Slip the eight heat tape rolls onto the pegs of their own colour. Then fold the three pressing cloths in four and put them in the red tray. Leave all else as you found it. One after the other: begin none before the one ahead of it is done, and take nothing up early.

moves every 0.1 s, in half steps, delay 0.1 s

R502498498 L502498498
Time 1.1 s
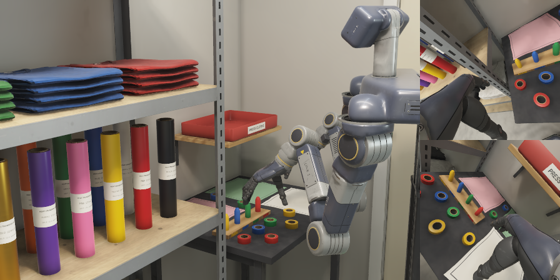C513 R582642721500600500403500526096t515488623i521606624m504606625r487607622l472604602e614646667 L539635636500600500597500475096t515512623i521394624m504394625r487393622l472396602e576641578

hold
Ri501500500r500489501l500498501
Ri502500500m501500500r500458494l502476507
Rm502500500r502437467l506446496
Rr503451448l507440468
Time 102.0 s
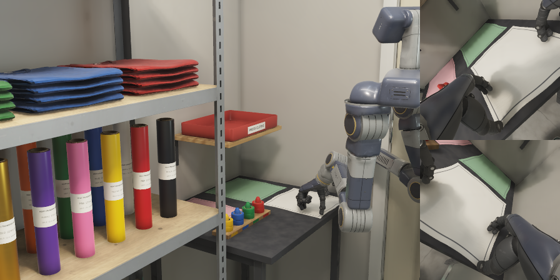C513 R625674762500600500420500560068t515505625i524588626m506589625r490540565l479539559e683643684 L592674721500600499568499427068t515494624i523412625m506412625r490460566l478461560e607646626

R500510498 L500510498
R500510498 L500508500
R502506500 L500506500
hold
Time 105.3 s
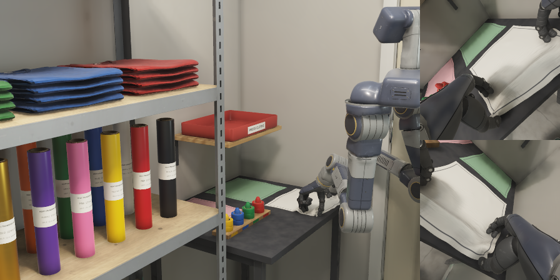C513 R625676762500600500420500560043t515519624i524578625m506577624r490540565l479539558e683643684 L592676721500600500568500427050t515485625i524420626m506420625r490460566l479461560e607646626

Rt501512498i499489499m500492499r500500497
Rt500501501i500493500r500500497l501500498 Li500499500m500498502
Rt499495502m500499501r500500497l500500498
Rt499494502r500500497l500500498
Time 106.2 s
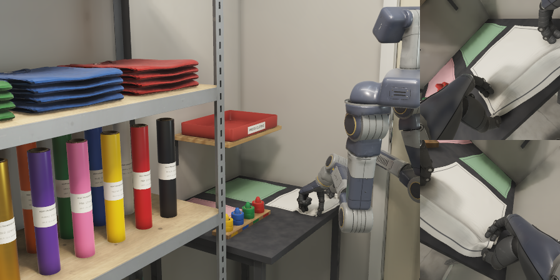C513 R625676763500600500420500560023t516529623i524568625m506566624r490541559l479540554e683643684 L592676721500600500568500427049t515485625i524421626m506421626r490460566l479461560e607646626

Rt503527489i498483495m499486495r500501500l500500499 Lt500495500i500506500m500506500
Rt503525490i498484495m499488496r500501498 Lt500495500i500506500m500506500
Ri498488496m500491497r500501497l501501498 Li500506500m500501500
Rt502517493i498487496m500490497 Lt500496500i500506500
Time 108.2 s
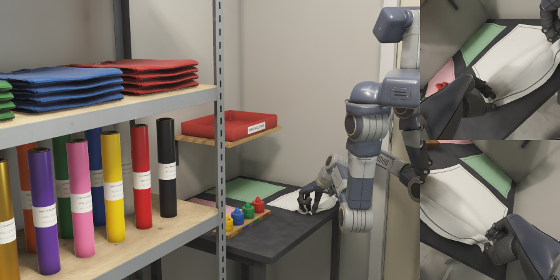C513 R625676762500600500420500560000t516543621i523558626m502556624r490543556l478542551e683643684 L592676721500600500568500427014t515458626i524436626m507422626r490460566l479461560e607646626

Lt503471487i497517495m499516496r500500497l501500497
Ri497481492 Lt505464481i497521492m499519494
Li497521492r500500497l501499497
Lt505469483m500510496r500500497
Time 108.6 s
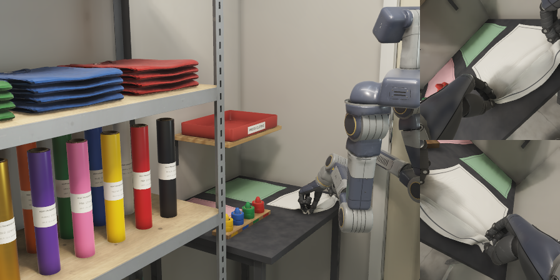C513 R625676763500600500420500560000t517543621i525558625m504556625r490543556l478542551e683643684 L592676721500600500568500427000t515448623i525438626m506434623r490460563l479461557e607646626

Rm501485492 Li495521492r500500497l500500498
Lm500510496r500500497l500500498
Rt502525487 Ll500500498
Lr500499497l500499498
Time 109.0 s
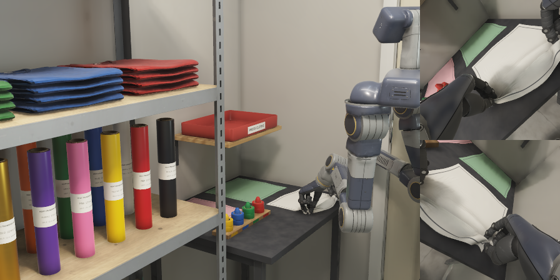C513 R625676763500600500420500560000t516542621i526557626m500555625r490543556l478542551e683643684 L592676721500600500568500427000t515448623i526438626m506434623r490460560l479460554e607646626

Ll500499498
Ll500499498
R500504498 L500504496r500499499
R500502498500500500500 L500502496l500499499
L500502498r500499499
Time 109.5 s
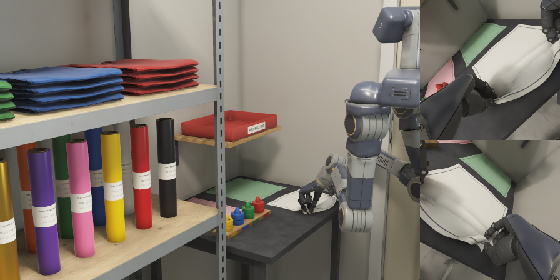C513 R625676763500600500420500560000t516542621i525557625m500555625r490543556l478542551e683643684 L592676721500600500568500427000t515448623i526438626m506434623r490459557l478459551e607646626

Lr499499499
R500500498 L502500498r499499499
hold
Lr500499500
Li494521492m500511496
hold
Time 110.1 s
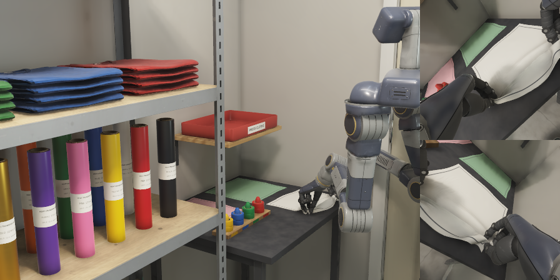C513 R625676763500600500420500560000t516542621i526557626m501555625r490543556l478542551e683643684 L592675721500600500568500427000t514447623i526439626m506434623r490457556l478458551e607646626

hold
R500492498 L500492496502500502500i495522491
R498484500502500502500 L498484496
R498476500502500504500 L498476498502500502500
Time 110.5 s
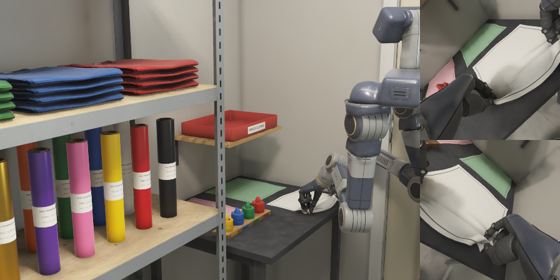C513 R625674763500600500420500560000t516542621i526557626m501555625r490543556l478542551e683643684 L592674721500600500568500427000t513447623i523439626m506435623r490457556l478458551e607646626

R498470498502500504500 L498472500504498504500
R496468500504500504500 L498470498504500504500
R492470498504500506500 L496468496504500504500
R492470498504500506500 L494466496504500506500
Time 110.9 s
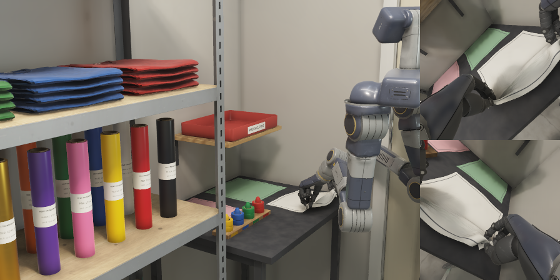C513 R623668763496600503420495560000t516542621i526557626m501555625r490543556l478542551e683643684 L591668721497600503569504427000t513447623i523439626m506435623r490457556l478458551e607646627

R494470500504500506500 L494468496504500506500
R494472500504500504500 L494472496504500504500
R496476498502500504500 L496474496504500504500
R498480498502500504500 L498480496
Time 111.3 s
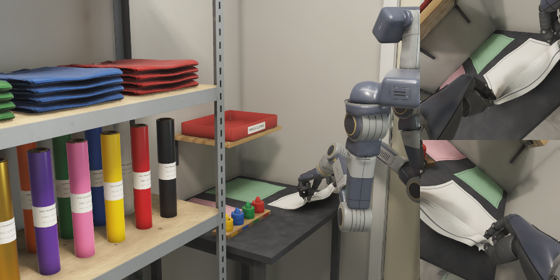C513 R621662763493600505420491559000t516542621i526557626m501555625r490543556l478542551e683643685 L590661721494600507568509427000t513447623i523439626m506435623r490457556l478458551e607646627

R498484500 L502486496502500502500
hold
L502498498
hold
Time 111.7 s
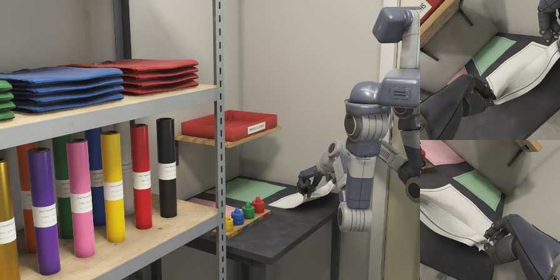C513 R621660763492600506420490559000t516542621i526557626m501555625r490543556l478542551e682644686 L590660721493599507568510428000t513447623i523439626m506435623r490457556l478458551e607646627

R502498498
L500498498
R498488500502500502500 L496490498502500502500
R494476500504500504500 L492478500504500504500
R488464501506500508500 L486466501506500506500
R486456503507500510500 L482456501506500508500
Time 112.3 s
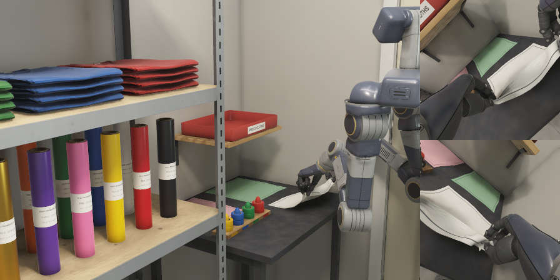C513 R620657764490599508420487559000t516542621i526557626m501555625r490543556l478542551e682644687 L589657721492599509568513428000t513448623i523439626m506435623r490457556l478458551e606646628

R484452503507500510500 L482450503509500509500
R482452501506500508500 L482450503508498507500
R482450499506500508500 L484452499508498507500
R484448499507500510500 L484454499508500507500
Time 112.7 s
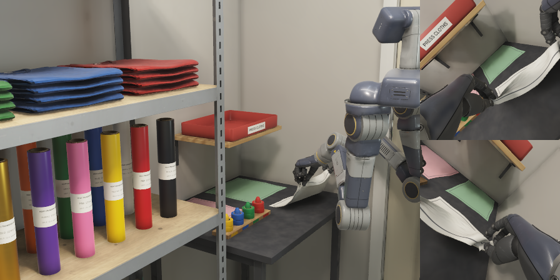C513 R616647765484598513422479558000t516542621i526557626m501555625r490543556l478542551e680645692 L584646722486598515567521429000t513448623i523439626m506435623r490457556l478458551e606645631

R486450499507500510500 L488452497509500509500
R488448501507500510500 L490448497509500509500t507470483
R492448502507500510500 L492448496508500507500
R494448500507500510500 L494450496508500507500
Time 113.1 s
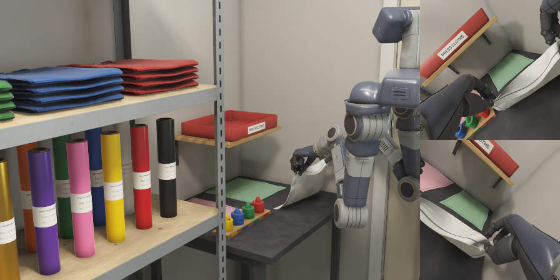C513 R613635765477596518423471557000t516543621i526557626m501555625r490543556l478542551e677646697 L581635723480596522566530431000t513448623i523439626m506435623r490457556l478458551e605645634

R494450498507500510500 L494448496508500507500
R494450496507500510500 L494446496509500509500
R494454498507500510500 L494452496506500508500
R496458500506500508500 L496458496506500506500
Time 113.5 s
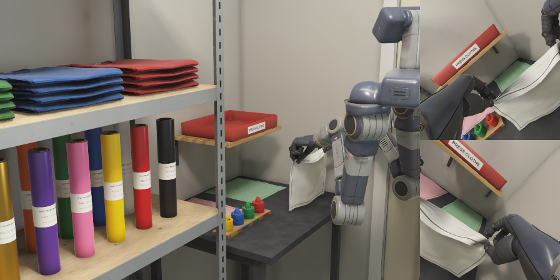C513 R611624765470593522426463556000t516543621i526557626m501555625r490543556l478542551e674646702 L579624722474593528564538433000t513448623i523439626m506435623r490457556l478458551e603644638

R498468498504500506500 L496468496504500506500
R498478496504500504500 L498476494504500506500
R498486496 L500486494
hold
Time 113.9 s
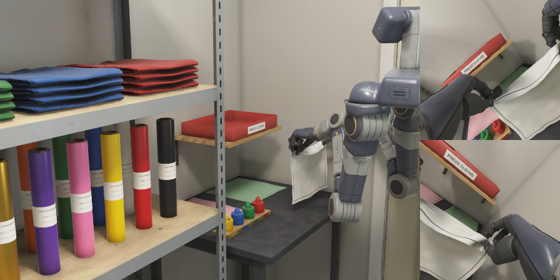C513 R610618766467591525427458554000t516543621i526557626m501555625r490543556l478542551e672646706 L578618722471591531562542434000t513448623i523439626m506435623r490457556l478458551e603643640

hold
hold
hold
hold
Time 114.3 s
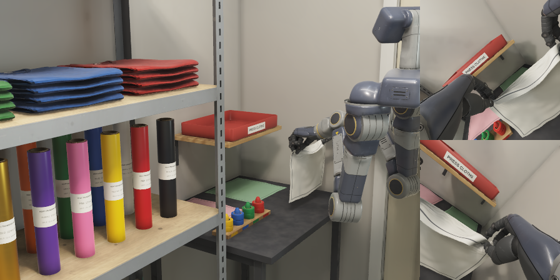C513 R610618765467591526427458554000t516543621i526557626m501555625r490543556l478542551e672646706 L578618722471591531562542434000t513448623i523439626m506435623r490457556l478458551e603643640

hold
hold
hold
hold
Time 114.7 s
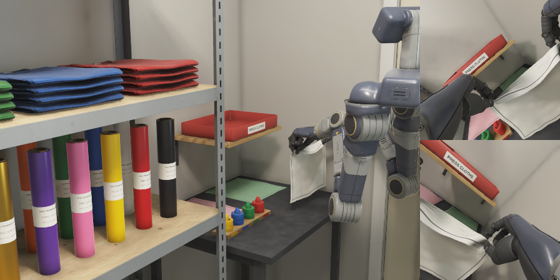C513 R610618765467591526427458554000t516543621i526557626m501555625r490543556l478542551e672646706 L578618722471591531562542434000t513448623i523439626m506435623r490457556l478458551e603643640

hold
hold
hold
hold
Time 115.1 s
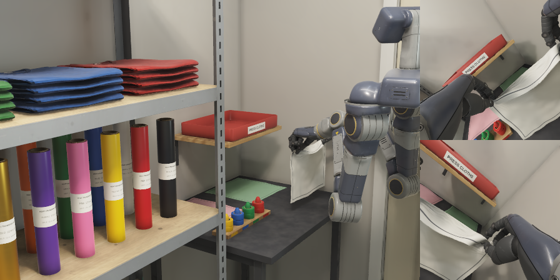C513 R610618765467591526427458554000t516543621i526557626m501555625r490543556l478542551e672646706 L578618722471591531562542434000t513448623i523439626m506435623r490457556l478458551e603643640

hold
hold
hold
hold
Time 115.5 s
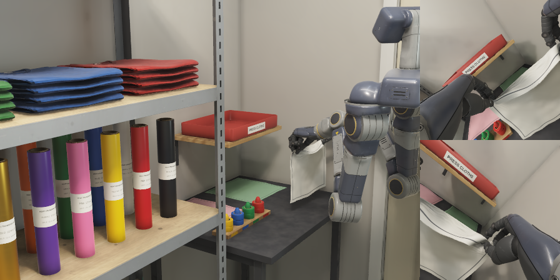C513 R610618765467591526427458554000t516543621i526557626m501555625r490543556l478542551e672646706 L578618722471591531562542434000t513448623i523439626m506435623r490457556l478458551e603643640

hold
hold
hold
hold
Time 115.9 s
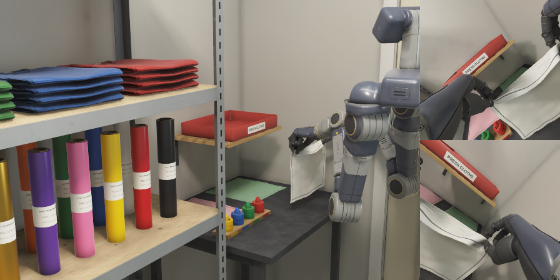C513 R610618765467591526427458554000t516543621i526557626m501555625r490543556l478542551e672646706 L578618722471591531562542434000t513448623i523439626m506435623r490457556l478458551e603643640

hold
hold
hold
hold
R502508498 L504506496
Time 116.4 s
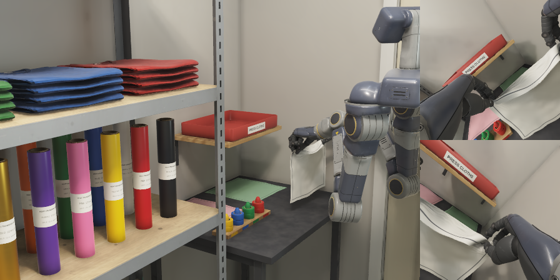C513 R610618765467591526427458554000t516543621i526557626m501555625r490543556l478542551e672646706 L578618722471591531562542434000t513448623i523439626m506435623r490457556l478458551e603643640

R502520496 L506516496500500498500
R504530496498500500500 L506528498498500498500
R502538496498500498500 L502532500498500498500
R494538502 L490530507498500498500
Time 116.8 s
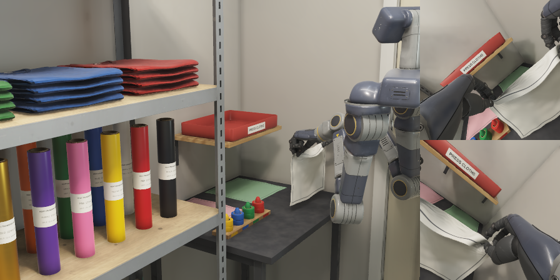C513 R610623765467591524427459555000t516543621i526557626m501555625r490543556l478542551e676646699 L579622722472591530562541433000t513448623i523439626m506435623r490457556l478458551e604644636

R486534507500500498500 L479522515498500496500
R475526516498500498500 L471518520
R467518520498500496500 L469516522498500498500
R467516520498500496500 L471518520498500498500
